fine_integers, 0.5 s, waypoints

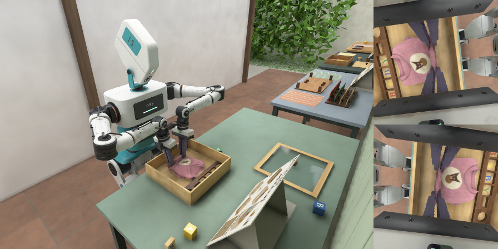R 327 -38 44, 9 14 -99, 100 -4 8, 7. L 328 56 43, 9 -14 -99, -100 1 -9, 7. Base. Camera 1035 -670 801, -59 64 -48, 74 67 -3
32730,-3821,4411,-22203,-21558,-2449,716,32826,5562,4331,21726,-22049,2507,708,0,0,0

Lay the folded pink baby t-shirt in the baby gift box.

31388,-3870,3591,-22091,-21403,-2080,512,31412,5643,3573,21579,-21819,2011,492,5,-2,2
